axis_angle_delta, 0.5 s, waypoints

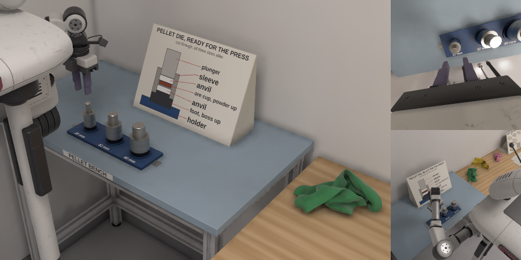R 540 162 169, 0 1 -100, 0 -100 -1, 33. Base. Camera -449 -1058 992, 66 52 -54, 62 -79 0

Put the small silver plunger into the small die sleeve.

position: -5.8 0.0 2.0; rotation: -0.73 0.68 0.03 0.2
base: 0.0 0.0 0.0
